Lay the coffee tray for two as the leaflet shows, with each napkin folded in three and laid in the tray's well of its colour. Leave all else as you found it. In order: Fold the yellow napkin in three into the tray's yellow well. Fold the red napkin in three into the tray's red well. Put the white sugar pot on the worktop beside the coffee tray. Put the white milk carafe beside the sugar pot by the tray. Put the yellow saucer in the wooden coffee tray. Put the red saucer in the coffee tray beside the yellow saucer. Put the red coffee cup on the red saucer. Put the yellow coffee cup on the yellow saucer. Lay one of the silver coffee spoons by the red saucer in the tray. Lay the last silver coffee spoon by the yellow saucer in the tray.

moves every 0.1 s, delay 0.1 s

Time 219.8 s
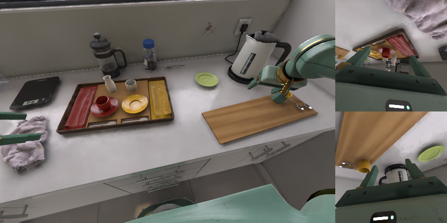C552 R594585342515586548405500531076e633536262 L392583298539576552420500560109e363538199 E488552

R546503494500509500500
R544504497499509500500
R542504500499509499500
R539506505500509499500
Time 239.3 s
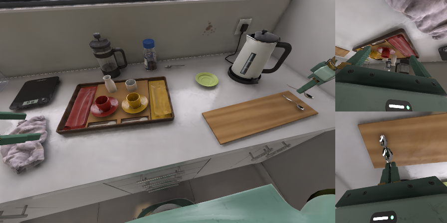C552 R643594350494599515410501457004e629547273 L392583298539576552420500560109e364538198 E488552

R450493498499492501500
R448495499499492501500
R448496500500491501500
R447496499500491501500
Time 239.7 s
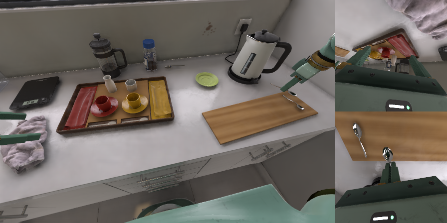C552 R621592349493599513416501446004e630546270 L392582298539576551420500560109e364538198 E488552

R446495498500491501500
R445494498500492501500
R445495498500492501500
R447496498500491500500
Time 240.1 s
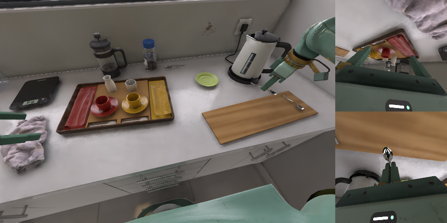C552 R598590349490599513423501436004e628549274 L392582298539576552420500560109e364538198 E488552

R448497496500491500500
R448499495500491501500
R449500494500491501500
R449500493500491501500
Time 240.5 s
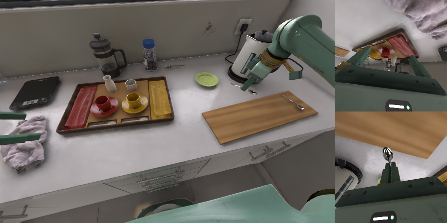C552 R576589347489599511432501427004e622554283 L392582298539576552420500560109e364538198 E488552

R448499493500490501500
R448500492500489501500
R448501491500489501500
R449501491500490501500
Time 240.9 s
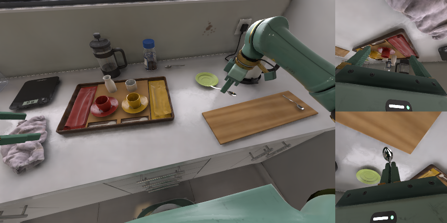C552 R554589344487599510444501417004e614557292 L392582298539576551420500560109e364538198 E488552

R450500491500490501500
R450499490500490501500e468508521
R449499490501489501500e466508520
R448498490501489501500e464506520
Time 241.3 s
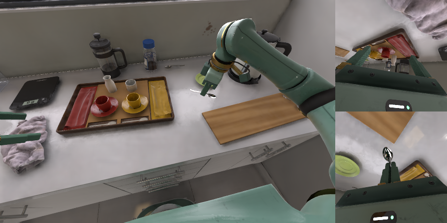C552 R532590340484598507457500410004e601560302 L392583298539576552420500560109e363538199 E488552

R448498490500490501500e462504519
R449498490500490502500e460503517
R449498490501490502500e459503514
R450499489501490501500e458503511
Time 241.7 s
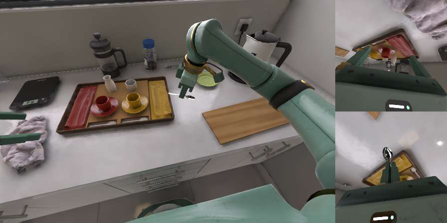C552 R510589336482598505472500404004e585562310 L392583298539576551420500560109e364538198 E488552

R451500489500491501500e458503508
R450501488500492502500e457504506
R449502488501492502500e456505503
R449503487501492502500e454505500
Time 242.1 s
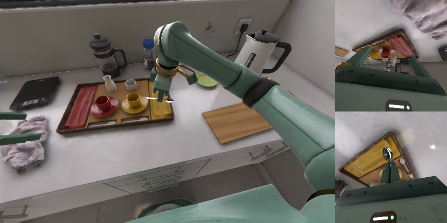C552 R488589331480598503484500401004e566563314 L392583298539576551420500560109e364538198 E488552

R449503487500492502500e453505496
R449505488500492502500e453506493
R449507489501492502500e453505489
R451507490501492502500e455504487
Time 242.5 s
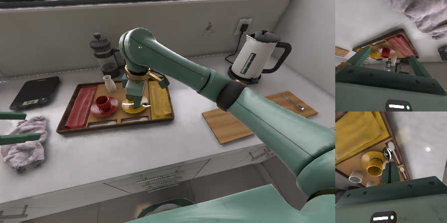C552 R466591326479598500497500400004e546564313 L392583298539576551420500560109e364538198 E488552

R453507490501492502500e456503485
R455510490500492502500e458502482
R455513490500493502500e460500480
R458518490501495501500
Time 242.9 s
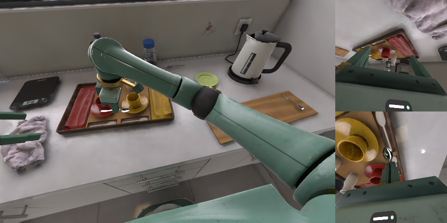C552 R446595321477597497509499400004e526565306 L392583298539576552420500560109e364538198 E488552

R462524491501496501500
R471522494501497501500
R480516497e486493492
R491509500e495493499
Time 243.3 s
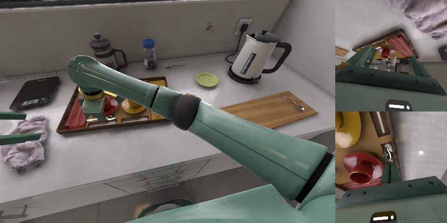C552 R431604318478597497515500401004e512564297 L392583298539576551420500560109e364538198 E488552

R498503501500500501500
hold
hold
hold
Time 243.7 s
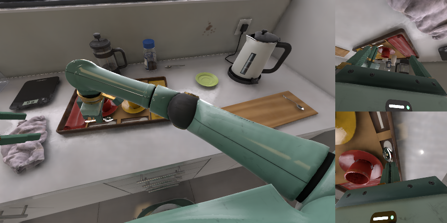C552 R430606318477597497515500401004e510562297 L392583298539576552420500560109e364538198 E488552

hold
R501501500
R501502500
R501504501
R501506501
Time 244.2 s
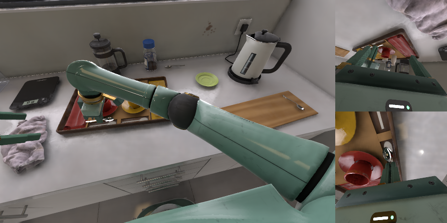C552 R430606318477597497515500401004e510562297 L392583298539576552420500560109e364538198 E488552

R501507500
R500507500
R500506500
R500505499
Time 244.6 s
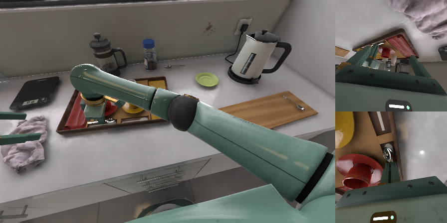C552 R430610318477597497515500401004e510563297 L392583298539576552420500560109e364538198 E488552

R500504499
R500503499
hold
hold
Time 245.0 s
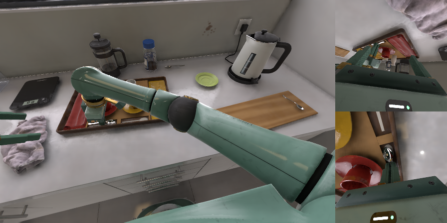C552 R430611318477597497515501401004e510564296 L392583298539576552420500560109e363538199 E488552

R501501498
hold
R501501497
R501502497
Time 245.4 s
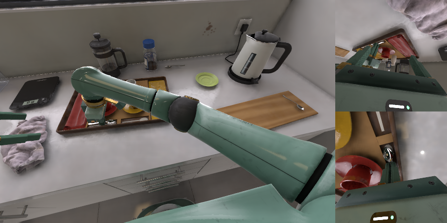C552 R430611318476597497515501401004e511564296 L392583298539576551420500560109e364538198 E488552

hold
R500503498
hold
hold
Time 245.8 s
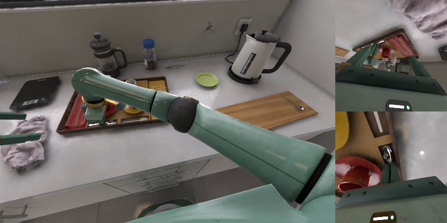C552 R430612317477597497515500401004e511565296 L392583298539576552420500560109e364538198 E488552

hold
R501500500500500500514
R501500501500500500505
R501500501500500500497
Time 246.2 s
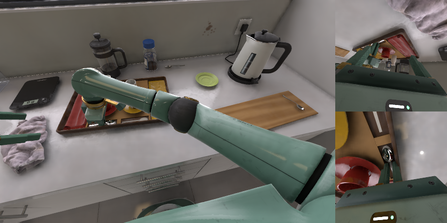C552 R430612317477597497515500401009e511565296 L392583298539576552420500560109e364538199 E488552

hold
R500498500500500500504
R501496500
R501493500
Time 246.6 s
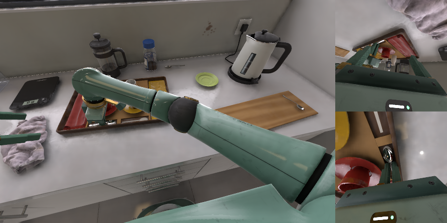C552 R430612318477597496515500401007e511565296 L392583298539576552420500560109e364538198 E488552

R501491500
R500488500
R500486499
R500488499
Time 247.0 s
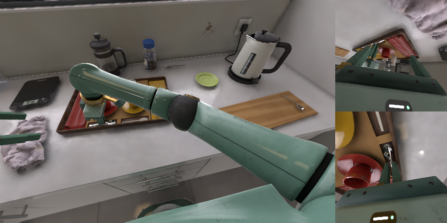C552 R430608318477597497515500401008e511564297 L392583298539576552420500560109e364538198 E488552

hold
R500498500
hold
hold
hold
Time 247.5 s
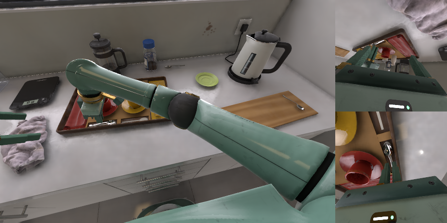C552 R430605318477597497515500401008e511562297 L392583298539576552420500560109e364538198 E488552

hold
R501500499
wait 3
R507492501
R515484502500502500500
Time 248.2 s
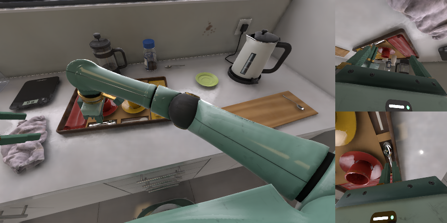C552 R430605317477597497515500401008e511562297 L392583298539576552420500560109e364538198 E488552

R525476504500504500500
R533472506500505499500
R539476508500506499500
R543485509500507499503
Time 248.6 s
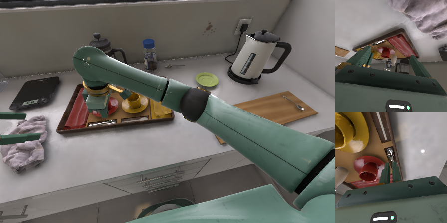C552 R440596319477597498510501400008e520562304 L392583298539576552420500560109e364538198 E488552

R548491510499508498500
R552493510499508497500
R553495510499509498500
R554496510499509498504e549499510
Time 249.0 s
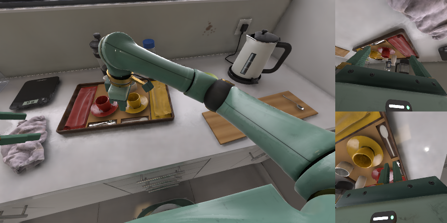C552 R459591323478598501499501400011e538562312 L392583298539576552420500560109e364538198 E488552

R555497510499509498500e548498506
R555497511499509498500e548496504
R555497512499509498500e548494501
R554497513499509498504e547494497
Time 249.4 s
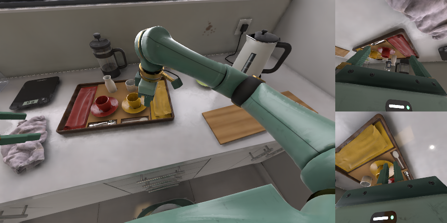C552 R482590328480598504485501401015e559562315 L392583298539576552420500560109e364538198 E488552

R554497513499509498500e546494494
R555499511499510498500e545495491
R555500510499511498500e545496488
R554500510499511498500e543496485
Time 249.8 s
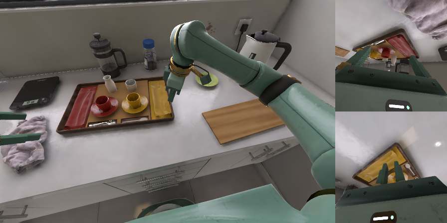C552 R505589334482598506472501404019e579560312 L392583298539576551420500560109e364538198 E488552

R554500510499512499500
R554501509499512499500
R554501509499511499500
R553501509499511499500
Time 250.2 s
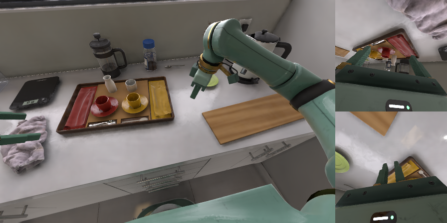C552 R528589338485599508456500410019e598558305 L392583298539576552420500560109e364538198 E488552

R553500508500512499500e531496476
R553500507500512499500
R553501505499511499500
R553501505499511499500
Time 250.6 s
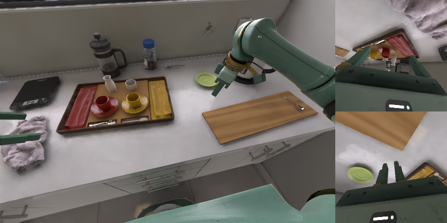C552 R550589342487599509441500419019e612556294 L392583298539576552420500560109e364538198 E488552

R553501506500511499500
R554500506500511498500
R554500504499511498500
R553500502499511499500
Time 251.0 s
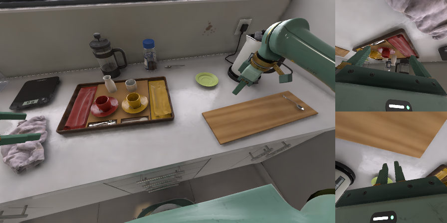C552 R573590344490599510429500430019e622551283 L392583298539576552420500560109e363538198 E488552

R554500502500511500500
R555500502500511499500
R555503501499510499500
R553505499499510499500
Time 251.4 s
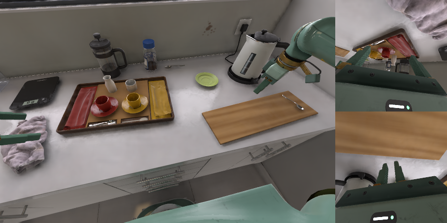C552 R596590345492599511418500443019e629546274 L392583298539576552420500560109e363538199 E488552

R552506498500510499500
R552507498500510499500
R552507499499511499500
R552508500499511499500
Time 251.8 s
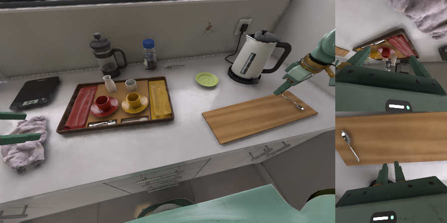C552 R619593345494599511411500455019e631542268 L392583298539576552420500560109e363538199 E488552

R552512502500509499500
R551517504500508499500
R543524505500507499500
R533530505500505499500
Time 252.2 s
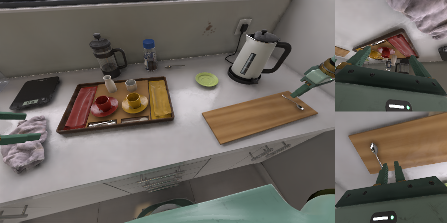C552 R641598346496599510405500468019e631544269 L392583298539576552420500560109e363538199 E488552

R518529503
R506523501
R500513500
hold
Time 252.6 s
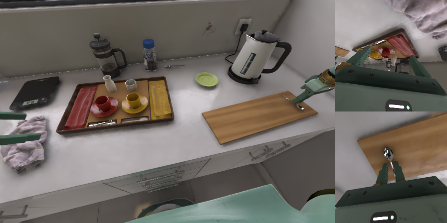C552 R650610347497599510404500472019e628549274 L392583298539576552420500560109e363538198 E488552

hold
hold
R500500500
R500500500500500500496
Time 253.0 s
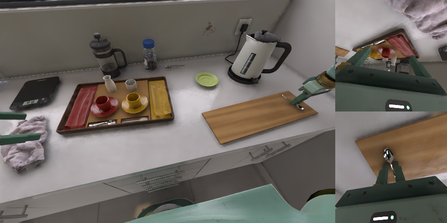C552 R650611347497599510404500472019e628549274 L392583298539576552420500560109e363538198 E488552

R499501501
R498502502500500500497
hold
hold
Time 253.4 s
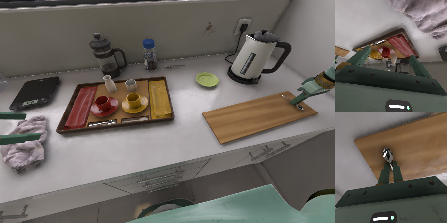C552 R650612348497599510404500472012e628550274 L392583298539576552420500560109e363538198 E488552

R500500500500500500497
hold
hold
R500499499500500500493
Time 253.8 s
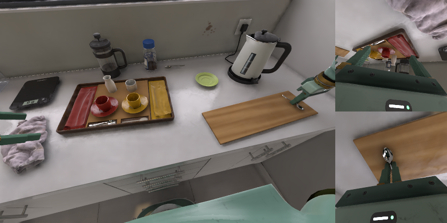C552 R650612348498599510404500472007e628550275 L392583298539576552420500560109e363538198 E488552

hold
hold
R500500500
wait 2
R499490500
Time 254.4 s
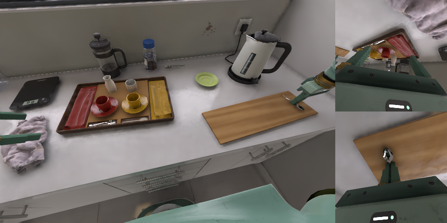C552 R650612348498599510404500472004e628550274 L392583298539576552420500560109e363538198 E488552

R497480499
R488470497500497500500
R477466497500493500500
R463468498500490500500
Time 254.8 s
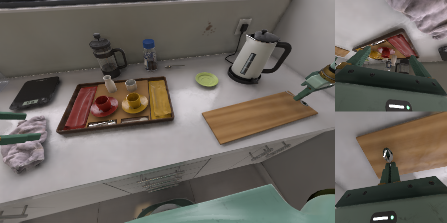C552 R646603347498599510405501470004e629547273 L392583298539576552420500560109e363538198 E488552

R452474499500488501500
R448483500499488501500
R449490501499489501500
R448494501500489501500
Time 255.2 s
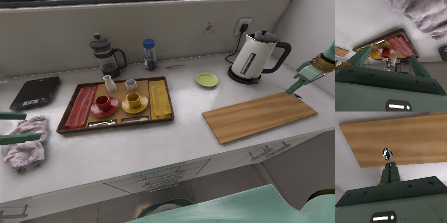C552 R627593347496599510411501454004e631543270 L392583298539576552420500560109e364538199 E488552

R447495500500489501500
R445496499500489501500
R444497499500490501500
R444498499499490501500
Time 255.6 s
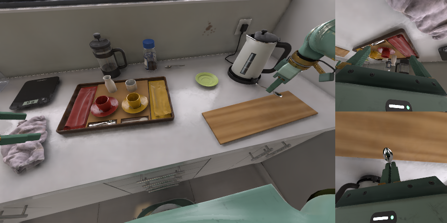C552 R604591347494599509419501441004e629546273 L392583298539576552420500560109e363538199 E488552

R445499498499489500500
R446499496500489500500
R446499494500489501500
R447499493500489501500
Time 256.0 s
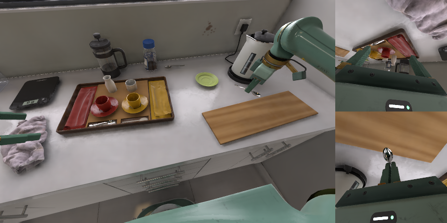C552 R581591346493599508429501429004e624551281 L392583298539576551420500560109e364538198 E488552

R448499492500488500500
R448500492500487500500
R448500492500487501500
R448500492500487501500
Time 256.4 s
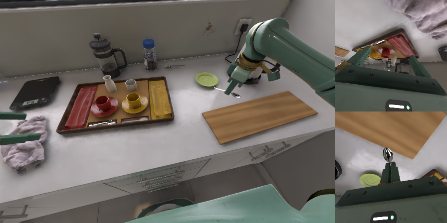C552 R558591343492599506443501418004e615554291 L392583298539576551420500560109e364538198 E488552

R448500492500487500500
R447500491500487500500
R447501490500487501500
R448501489500488501500e463508521
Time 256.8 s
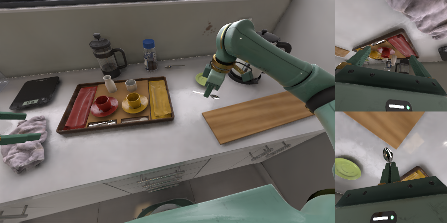C552 R536591339491599505460501408004e603557302 L392583298539576551420500560109e364538198 E488552

R449500488500488501500e461508519
R448501486500487500500e460505517
R448502486500487501500e458504515
R448503486500487501500e457507512
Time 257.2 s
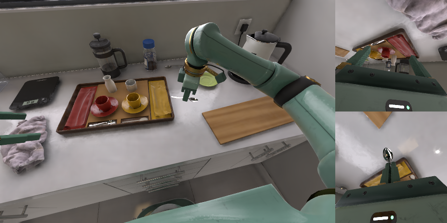C552 R514592334490599502478500402004e586559310 L392583298539576552420500560109e364538198 E488552

R449504487500488501500e455508508
R449506487501488501500e454509505
R449508487501487502500e454510501
R450510487500488502500e454511498
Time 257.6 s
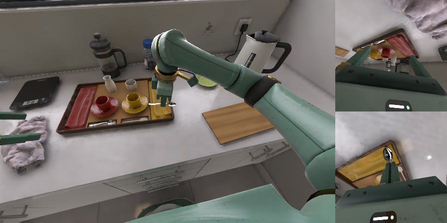C552 R491594328489599501497500400004e567562314 L392583298539576551420500560109e364538199 E488552

R452510488500489501500e455511495
R457516490501491501500e459515491
R462521493501494501500e464517488
R472520496501496501500e473515488
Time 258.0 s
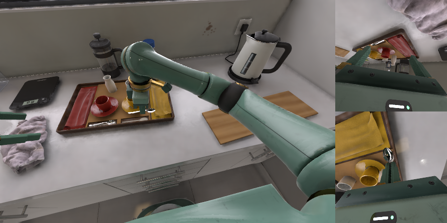C552 R472600323488599498512500401004e547566312 L392583298539576551420500560109e364538198 E488552

R482517498
R491510499500499501500
hold
hold
